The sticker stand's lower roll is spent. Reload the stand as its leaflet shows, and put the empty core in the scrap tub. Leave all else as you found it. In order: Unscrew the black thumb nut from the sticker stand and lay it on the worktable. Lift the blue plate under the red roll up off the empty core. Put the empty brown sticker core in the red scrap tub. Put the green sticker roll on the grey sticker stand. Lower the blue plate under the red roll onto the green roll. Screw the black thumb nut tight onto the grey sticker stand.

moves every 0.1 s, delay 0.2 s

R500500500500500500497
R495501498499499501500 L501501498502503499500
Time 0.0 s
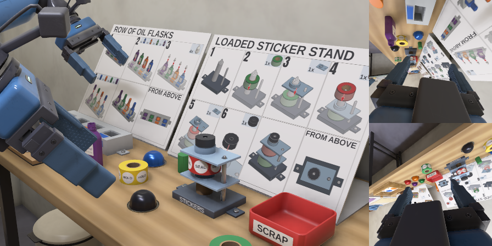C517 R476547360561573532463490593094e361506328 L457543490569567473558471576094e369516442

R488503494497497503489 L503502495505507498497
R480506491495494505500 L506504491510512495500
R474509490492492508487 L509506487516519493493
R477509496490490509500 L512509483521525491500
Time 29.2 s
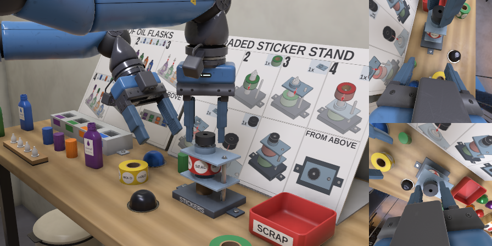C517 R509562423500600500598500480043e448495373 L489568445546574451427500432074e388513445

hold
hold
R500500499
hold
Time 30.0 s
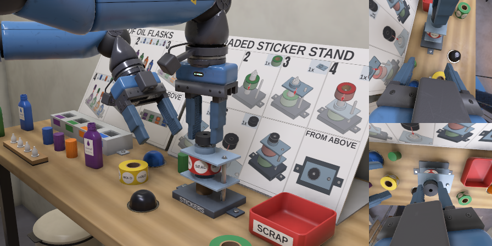C517 R509562423500600500586500450034e448494373 L489568445546574451427500432074e388513445

R499496500500443500500
R500496500500443500500
R500496500500443500500
R500496500500443500500
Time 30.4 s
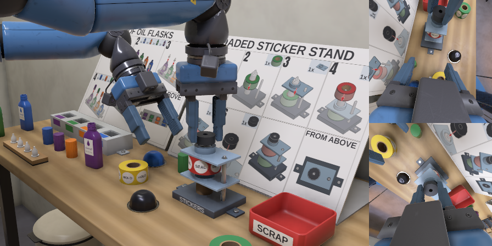C517 R509562423500600500595500530034e447495373 L489568445546574451427500432074e388513445

R500496500500443500500
R500496500500443500500
R500496500500443500500
R500496500500443500500
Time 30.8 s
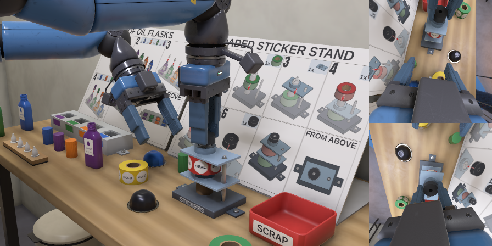C517 R509562423500600500539500592034e447495373 L489568445546574451427500432074e388513445

R500496500500446500500
R500499500500467500500
R500501500500489500500
hold
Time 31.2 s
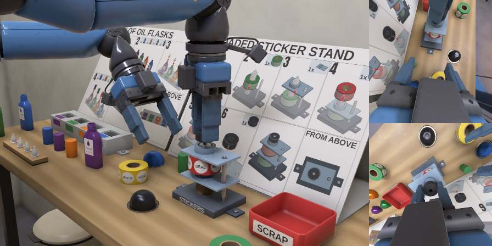C517 R509561423500600500466500594034e448494373 L489568445546574451427500432074e388513445

R500500500500500500500
R500499500 L501500499
R500493500 L505503494
R499488499500501500500 L510508488
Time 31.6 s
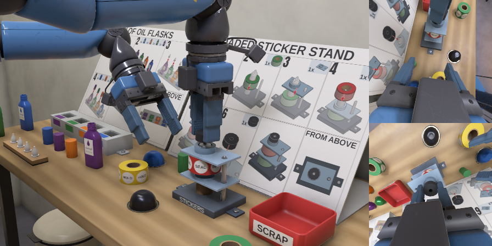C517 R509561423500600500457500590034e448494373 L489568445546574451427500432074e388513445

R496491495500506500500 L516512483
R492497490500512500500 L520514481
R487503484500519500500 L520513480
R483508479500527500500 L518513480
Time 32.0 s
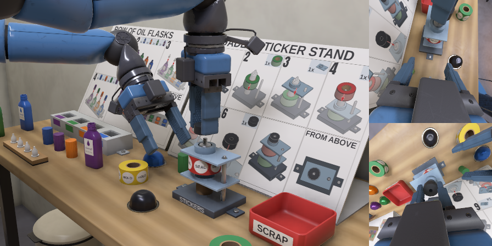C517 R508557422500600500463500593034e447496372 L495572439546574451427500432074e392512445

R482512477500536500500 L517512482
R483514478500542500500 L515510484
R487515481500544501500 L512508487
R491516484500545501500 L510507490
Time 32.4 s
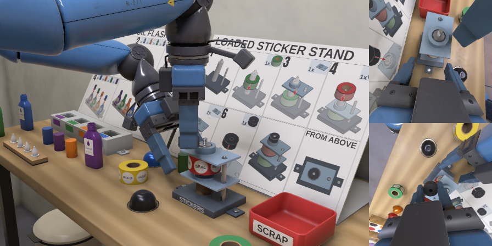C517 R501561413501600500509500600034e439503364 L503578431546574451427500432074e401508444

R494516487499546500500 L506504495
R496516488499546500500 L502501498
R497516489500546500500
R497516490500547500500
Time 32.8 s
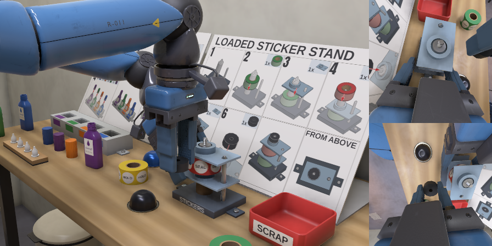C517 R497568406500600500570500571034e433507359 L506581427546574451427500432074e407506444

R498515491500546500500
R498516491500545500500 L500500500500501500500
R498517492500542499500 L500500500
R499519493500537499500
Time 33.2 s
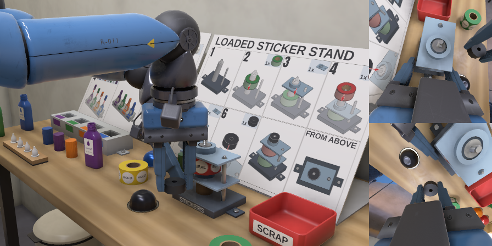C517 R496575402500600500600500508034e432509356 L506581427546574451427500432074e407506444

R499519495500527500500
R499519497500517500500
R499518499500508500500
R500516500500502500516 L500499500500500500475
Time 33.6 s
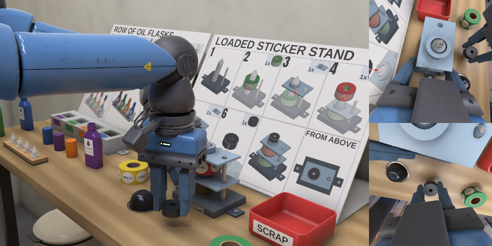C517 R496584399500600500592500460034e431509355 L506581427545574451426500432074e407505444

R500509500
hold
hold
L500500500
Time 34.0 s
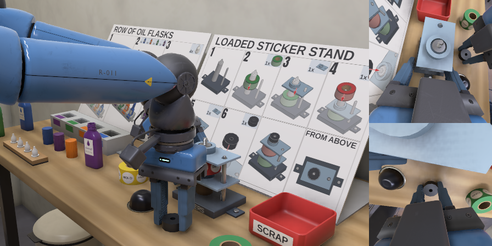C517 R496589399500600500590500456034e432509356 L506581427545574451426500432074e407505444

hold
hold
hold
hold
hold
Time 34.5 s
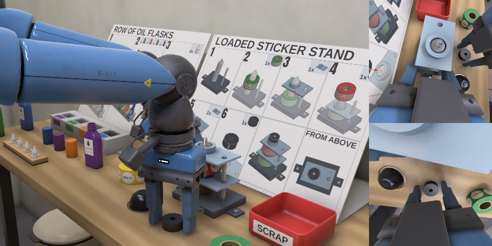C517 R495590399500600500590500457050e432509356 L506581427545574450426500433057e407505444

L500492500
L500483500
L500473500
R500498500 L500465500
R500491500 L500462500
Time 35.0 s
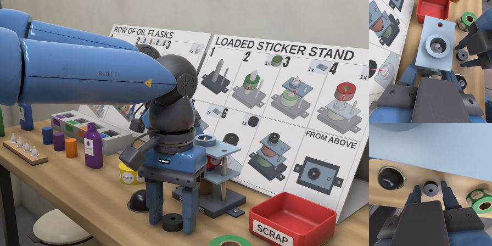C517 R496590399500600499590500457050e432509356 L506576427545575451426500432057e405506443

R500485500501501499500 L500464500500499500500
R500482503502505497500 L497472504500498500500
R501481508504509495503 L491482509500498500500
R501484514506515491500 L484488517499496499500
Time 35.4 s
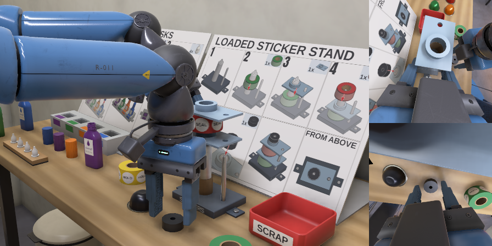C517 R496585399501600501589499455050e431509355 L506560427546575452427500432057e401509443

R502488518508520488500 L477492525499493500500
R502490520509522486500 L472494531500491500500
R502490520510523486495 L469493535500489500500
R502490519510523486500 L468493536500489500500
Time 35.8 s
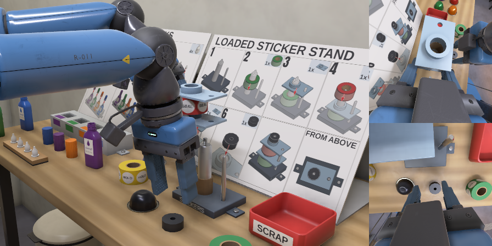C517 R497579406517598508575492434053e425512352 L498556436550574455433500426057e393512443

R502490518510523486494 L468494535500490500500
R502491518510523486504 L471495533500490500500
R502490518509523485500 L474495530500491500500
R502490517509523486500 L480496523500494500500
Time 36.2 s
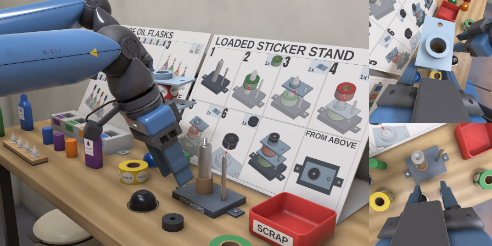C517 R497575413539592511549490413048e418513351 L486553450556574463444500417057e379515442

R502490516509521487500 L487498515500496500500
R502492512507516490500 L494500508
R501495508505511493500 L499500502500499500500
R500498503503506496500
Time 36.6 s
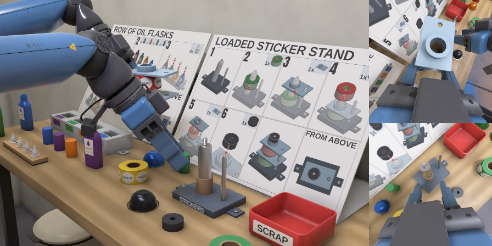C517 R498570421562578505512497401047e416513354 L476552461559574469454500411057e372516441

R500499501
L500499500
hold
R501501500
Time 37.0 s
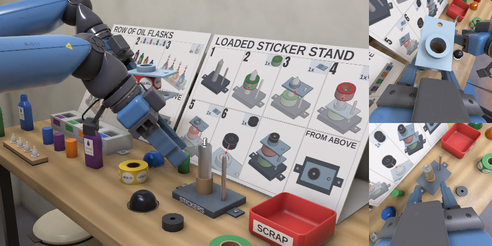C517 R499569423566575503504500400047e416513355 L476552461559574469454500411057e372516440

R505505500
R510510500
R514516500
R517519500
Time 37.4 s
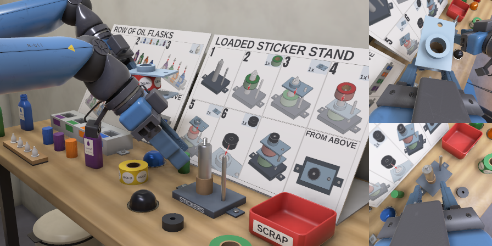C517 R500570423566575503505500400047e416513356 L476552461559574469454500411057e372516441

R517519500
R515517500
R512514501
R510511501
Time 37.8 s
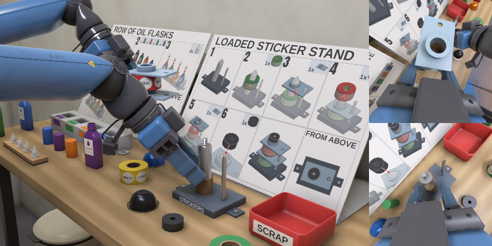C517 R508579423566575503504500400047e422510361 L476552461559574469454500411057e372516441

R505506500
R501502499
hold
R499500500500500500477
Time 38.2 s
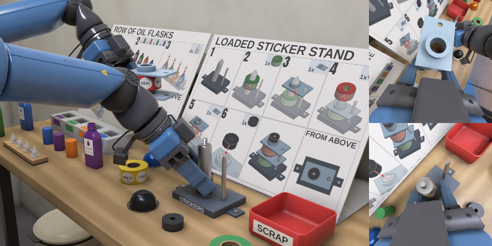C517 R511583423566575503505500400047e426508364 L476552461559574469454500411057e372516441

hold
R500499500
hold
hold
hold
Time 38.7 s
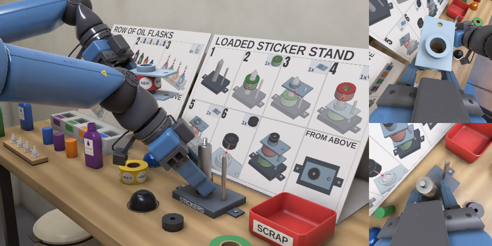C517 R511583423566575503505500400047e426508364 L476552461559574469454500411057e372516441

hold
R500500500500500500493
R500500500500500500504
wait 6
R500490500
R500478500
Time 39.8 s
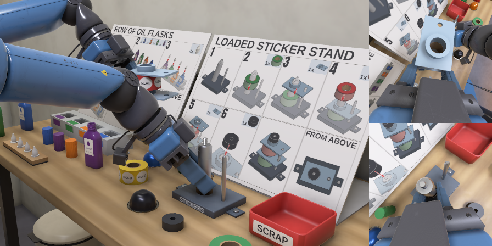C517 R511583423566575503505500400029e426508364 L476552461559574469454500411057e372516441

R500466500
R501457499
R501453499
R501454499
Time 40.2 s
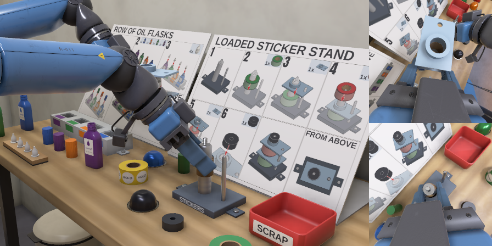C517 R511572423566575503505500400029e424510362 L476552461559574469454500411057e372516441

R503465497500500500500
R508478493500498500500
R518492485499495500500
R526503478500492500500
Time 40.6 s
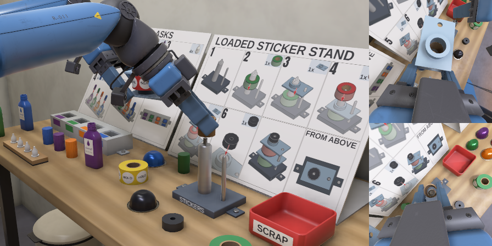C517 R512555422566575504506500400028e422511359 L476552461559574469454500411057e372516441

R532512473500490500500
R536516470500490500500
R536521470500490500500
R534525472500490499500
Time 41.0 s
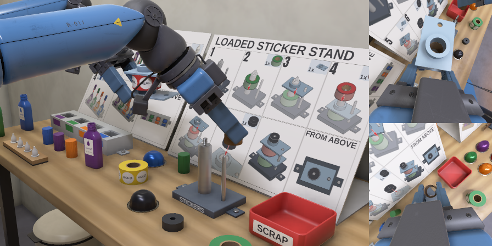C517 R524557412564576512518500402028e424511355 L476552461559574469454500411057e372516441

R532528474501490499500
R529528475501491500500
R522522480500493500500
R514515487500495500500
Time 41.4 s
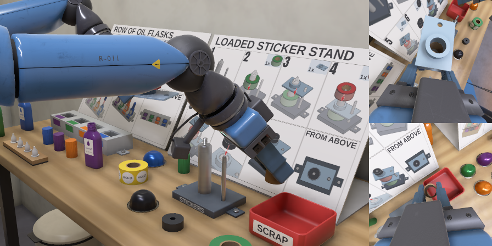C517 R539569400562575522533500406028e431510351 L476552461559574469454500411057e372516440

R507507494
hold
R499500500 L499499500
hold
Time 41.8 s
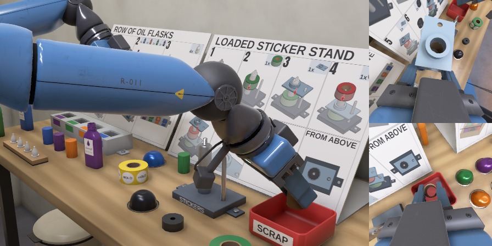C517 R545574395561575526539501408028e438507350 L477552461559574469454500411057e372516441

hold
hold
R500506500
R500513500
R500517500
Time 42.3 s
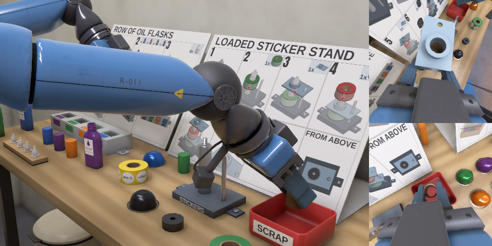C517 R545574395561575526538501408028e438507350 L476552461559574469454500411057e372516440

R500519500
R500518500499500500500
R500515500499500500514
R500507500
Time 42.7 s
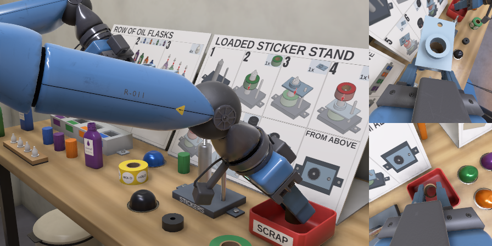C517 R545582395561575526538501408028e441506352 L476552461559574469454500411057e372516440

hold
hold
R500500500
hold
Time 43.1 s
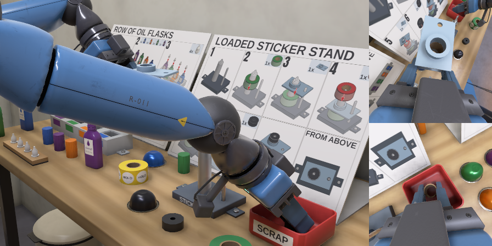C517 R545586395561575525538500408028e444504353 L476552461559574469454500411057e372516440

hold
hold
hold
hold
hold
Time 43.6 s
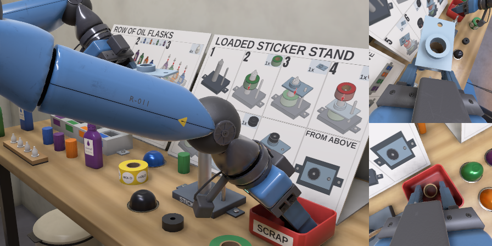C517 R545586395561575525538500408042e444504353 L476552461559574469454500411057e372516440

hold
R499490500
R499479499
R497472498
R495469497500500500505
R486476492
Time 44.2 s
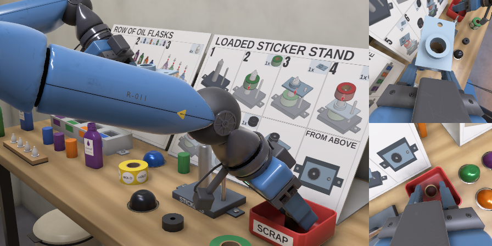C517 R545581395561575525538500408042e441506352 L476552461559574469454500411057e372516440

R476487485500501500514
R466495478500502500500
R459498473501502500516
R455500471501502500500
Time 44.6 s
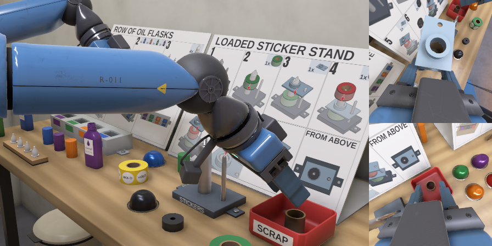C517 R538571391561576525538500407048e430511347 L476552461559574469454500411057e372516440

R455500472500502500508
R456501472500503499500
R458502473500503500504
R467502479
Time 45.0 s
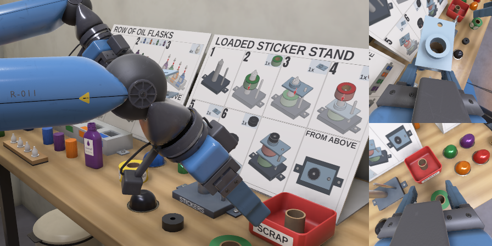C517 R520570380561575523535500406072e409516338 L476552461559574469454500411057e372516440

R477501486500501500500
R488501493
hold
hold
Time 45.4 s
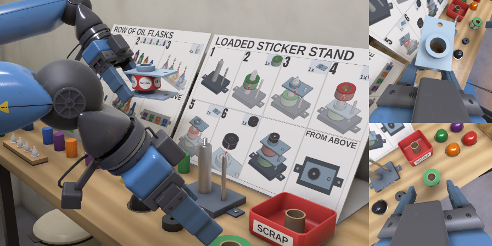C517 R506571371562575522533500405076e393516332 L476552461559574469454500411057e372516440

R506507501
R512514503
R517519505
R519521506
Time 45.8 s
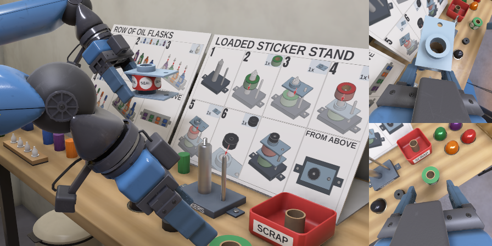C517 R505572370562575521532500405076e393516332 L476552461559574469454500411057e372516440

R519521506
R517519505
R513516504
R510513503
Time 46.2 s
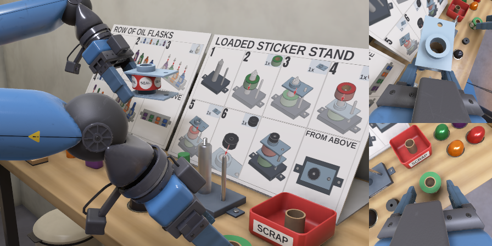C517 R513581373562575521532500405076e403516336 L476552461559574469454500411057e372516440

R506507502
hold
hold
R499500500500500500475
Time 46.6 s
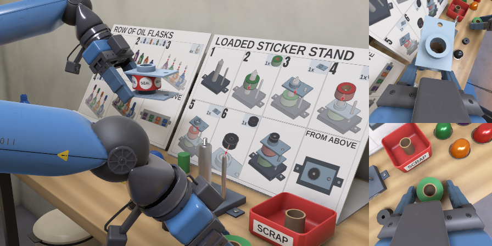C517 R518587374562575521532500405076e410516338 L476552461559574469454500411057e372516440

hold
hold
hold
hold
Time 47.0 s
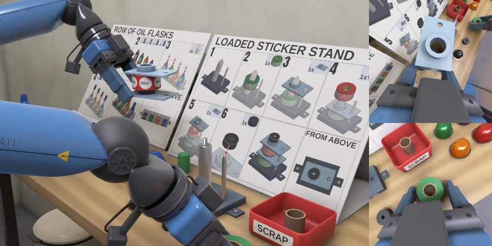C517 R518587374562575521532500405075e410516338 L476552461559574469454500411057e372516440

hold
hold
R500499500500500500491
hold
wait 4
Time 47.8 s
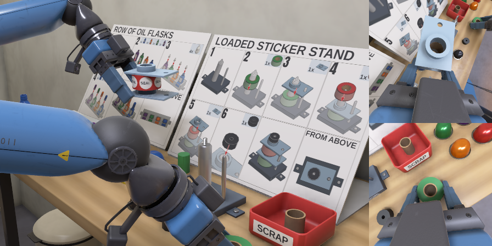C517 R518587374562575521532500405057e410516338 L476552461559574469454500411057e372516440

hold
R500491500
R500482501
R498474507500501500500
R496469516500502500500
R495469526500503500500
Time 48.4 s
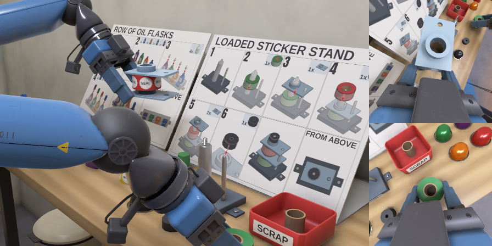C517 R518584374562575521532500405057e409516337 L476552461559574469454500411057e372516440

R495471534500503500500
R495472539500504500500
R495473540500504500500
R495475541500504500500
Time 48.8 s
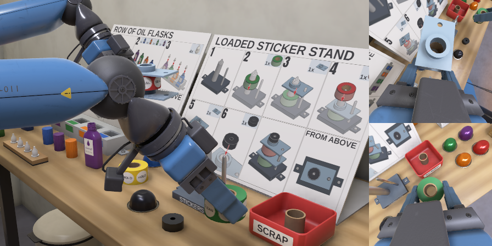C517 R516570385563575519528500404057e408516338 L476552461559574469454500411057e372516440

R494478542500505500500
R493481544500505500500
R493485544500504500500
R493489539500504500500
